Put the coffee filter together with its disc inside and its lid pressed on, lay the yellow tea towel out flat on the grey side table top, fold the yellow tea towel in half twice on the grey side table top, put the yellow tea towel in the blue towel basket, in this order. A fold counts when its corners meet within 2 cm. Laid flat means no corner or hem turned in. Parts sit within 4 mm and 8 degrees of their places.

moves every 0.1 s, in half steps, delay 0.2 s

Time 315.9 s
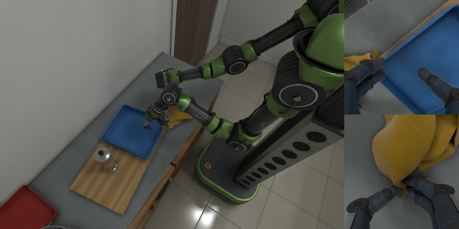C559 R504740427500600501455501410000t500494641i512508644m488507644e578657420 L490716364500600500408500460050t500534645i512467646m488467647e581687338

R521456523501492502500
R529460531500490500500
R539466542500490500500
R541470547500490500500
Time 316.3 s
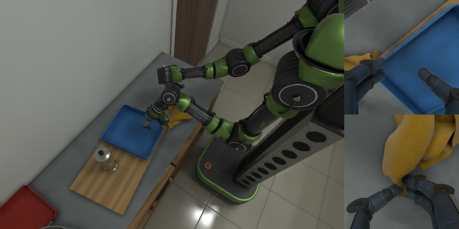C559 R507735430500600500459500409000t500494641i512508644m488507644e583662422 L490716364500600500408500460050t500534645i512467646m488467647e581687338

R544474550500490500500
R545474552500490500500
R546478549500492500500
R547482551502494499500
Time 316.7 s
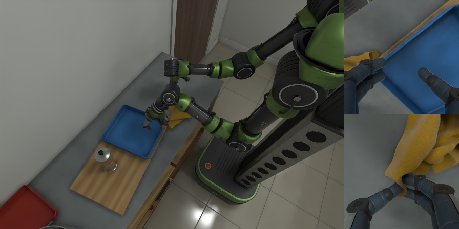C559 R513730438500600500465500406000t500494641i512508644m488507644e592670425 L490716364500600500408500460050t500534645i512467646m488467647e581687338

R545490552502496499500
R543496553
R542498554
R542498554
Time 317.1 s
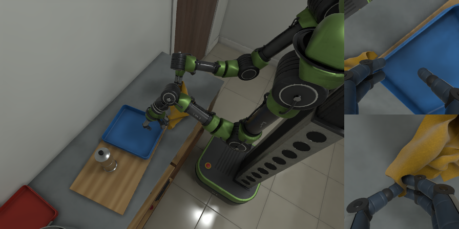C559 R521727447500600500468500405000t500495641i512508644m488507644e601675428 L490716364500600500408500460050t500534645i512467646m488467647e581687338

R545498552
R548500553
R548502553
R547502556
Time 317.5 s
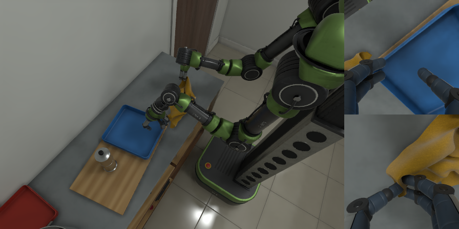C559 R528727456500600501468500405000t500495641i512508644m488507644e607678431 L490716364500600500408500460050t500534645i512467646m488467647e581687338

R542498554
R538498546
R528498533
R520500520
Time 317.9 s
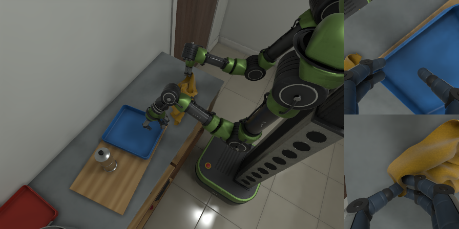C559 R535727465500600500468500405000t500495641i512508644m488507644e614681433 L490716364500600500408500460050t500534645i512467646m488467647e581687338

hold
hold
R503498501
hold
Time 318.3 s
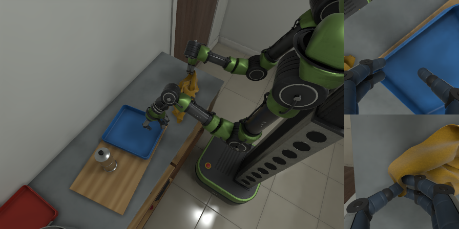C559 R538727469500600501468501405000t500495641i512508644m488507644e617682434 L490716364500600500408500460050t500534645i512467646m488467647e581687338

hold
L504498505
R502498499500500504500 L507496515
R504496498498500510500 L511494534
R506492499498500514500 L514492555
R509490500497500519500 L518488569
R509488500496500521500 L521486576
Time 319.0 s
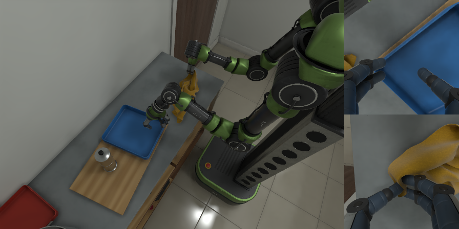C559 R538727469498600500468500405000t500495641i512508644m488507644e618682434 L490716366500600500409500460050t500534645i512467646m488467647e581687338

R509490500495500524500 L523484580
R509490500495500524500 L523484582
R511490500497500523500 L522486582
R509488500497500523500 L523490582t500499500i500501500m500501500
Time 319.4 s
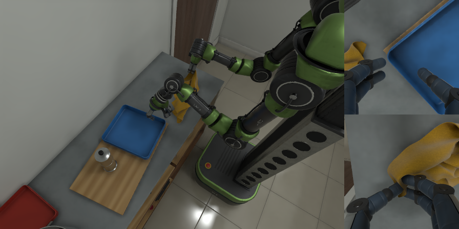C559 R539725469486599498468494405000t500495641i512508644m488507644e624684433 L493714378500600500409500460050t500534645i512467646m488467647e578687341

R509488500497500523500 L524498583i500500501
R509488500497500523500 L526504583i500500501
R510488498495500524500 L529506584i500501500
R510490498495500524500 L532504582t500499500m500501500
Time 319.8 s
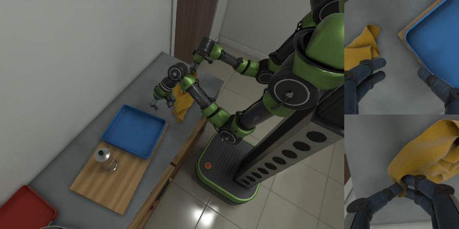C559 R540724469473596497470488405000t500495641i512508644m488507644e632686432 L497713393500600500409500460049t500534645i512468647m488467647e574686346

R508490499495500524500 L532502582
R508490499497500523500 L531500583
R509490500497500523500 L526502583
R509492500497500523500 L523506582t500499500i500501500m500501500
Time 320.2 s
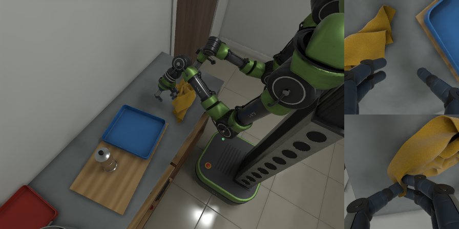C559 R541722469460591494472481406000t500495641i512508644m488507644e639687430 L502714407500600500408500460048t500533645i512468647m488468647e572684353

R508490499497500523500 L523508582
R507490497497500523500 L523504582
R508490499497500523500 L524500577
R508490499496500521500 L520498570
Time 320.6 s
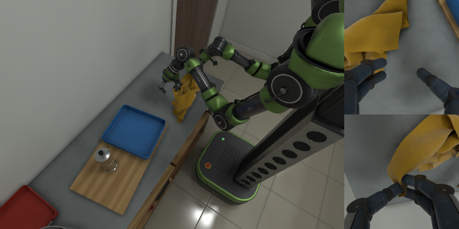C559 R542720469448585493475476406000t500495641i512508644m488507644e646687428 L506715422500600500409500460046t500532645i512469647m488469647e570682361

R508492499498500514500 L517498552
R505494498498500510500 L510498533
hold
R501496497
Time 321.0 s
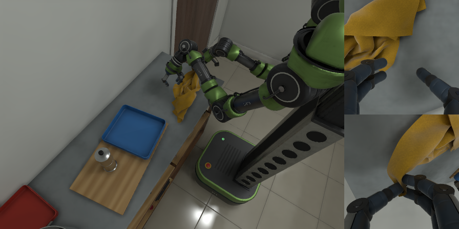C559 R543719469438578491478472407000t500495641i512508644m488507644e652687426 L510715434500600500409500460046t500532645i512469647m488469647e568679369

L500498500
hold
hold
hold
hold
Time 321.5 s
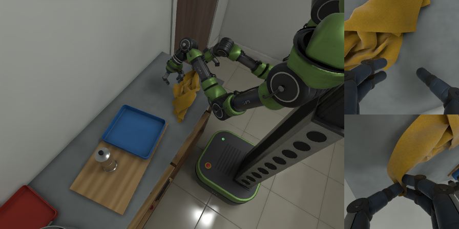C559 R543718469436576491478471407000t500495641i512508644m488507644e653687425 L510715436500600500408500460046t500532645i512469647m488469647e568678370

hold
R501500497 L500500496
R500500496
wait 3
L502500499500506500500
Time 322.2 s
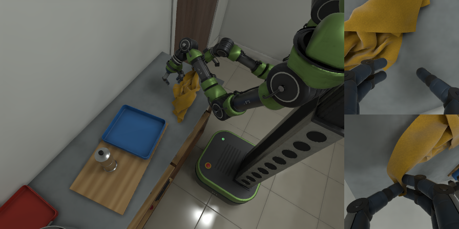C559 R543718468436576491478471407000t500495641i512508644m488507644e653687425 L510715436500600500408500460046t500532645i512469647m488469647e568678370

L503502503500512500500
L505506506500524500500t500496499i500503499m500503499
L508508512500534500500t500498500i500502500m500502500
L510510513501540502500t500496500i500503500m500503500
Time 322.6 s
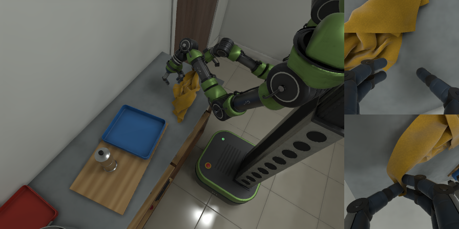C559 R543718468436577491478471407000t500495641i512508644m488507644e653687425 L510715436500600500407500464046t500532645i512469647m488469647e568678369

R500498500 L511512515501544502500t500499500i500501500
L510514513501544502500t500497500i500502500m500502500
L510514513500546500500t500500501i500500501m500501500
L510512513500546500500t500497500i500503500m500502500
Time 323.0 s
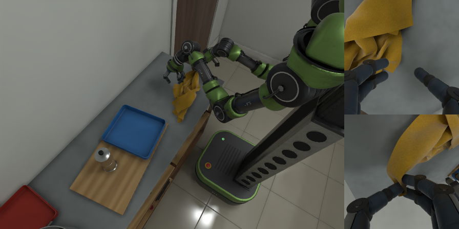C559 R543718468436577491478471407000t500495641i512508644m488507644e653687425 L511717439500600500401500487039t500528645i512472646m488472646e570680368

L510512513502546499500t500499500i500501500m500501500
L511512515502544499500t500500499
L511512515502544499500t500499500i500501500
L513512514500544500500t500500501m500501500
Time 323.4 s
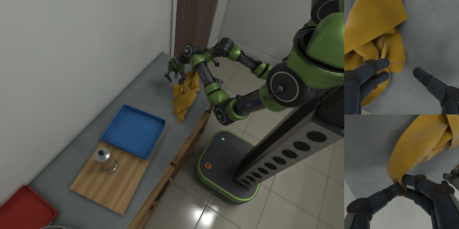C559 R543718468436577491478471407000t500495641i512508644m488507644e653687426 L513720441500600500401500514036t500527645i512473647m488473646e571681365

L512514512501544502500t500501500m500499500
L513514514503546501500t500497499i500503499m500503499
L511512515502546499500t500498500i500502500m500502500
L509512516502544499500t500497500
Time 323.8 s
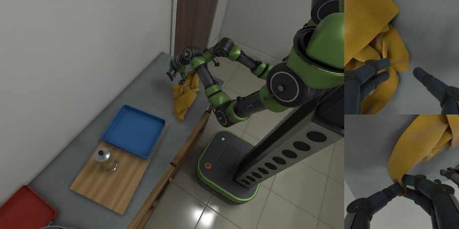C559 R543718468436577491478471407000t500495641i512508644m488507644e653687426 L515722444500600500408500539036t500527645i512474647m488474646e572682363

L508516514500544500500t500499501m500502501
L509526511500542500500t500497500i500502500m500502500
L509532509500540500500t500501500i500501500m500501500
L509532505502530499500t500501500
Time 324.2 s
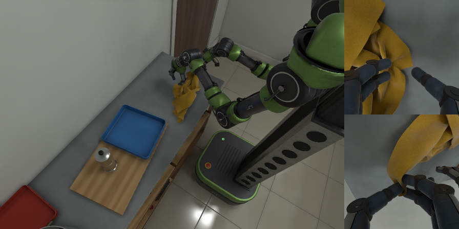C559 R543718468436577491478471407000t500495641i512508644m488507644e653687426 L516725447500600500422500563031t500524646i512476647m488476647e572682362

L505524502502520499500
L504514500
L502506499
L502502499501502502500
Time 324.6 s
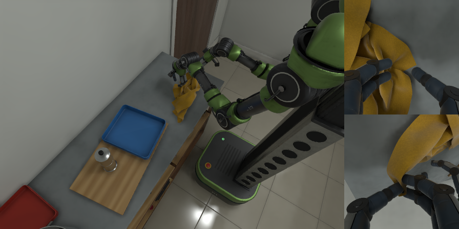C559 R543718468436577491478471407000t500495641i512508644m488507644e653687426 L517730448500600500434500575030t500524646i512477646m488477646e573682361

hold
L501498497
hold
L501502497
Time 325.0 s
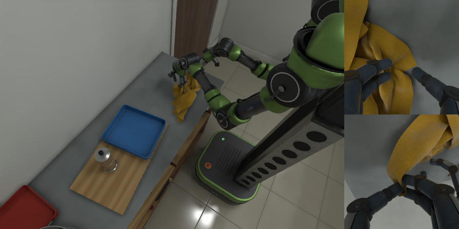C559 R543718468436577491478471407000t500495641i512508644m488507644e653687426 L518731448500600500435500576030t500524646i512477646m488477646e573682360

L502508499
L504520498
L504530498
L504536498
L503534497
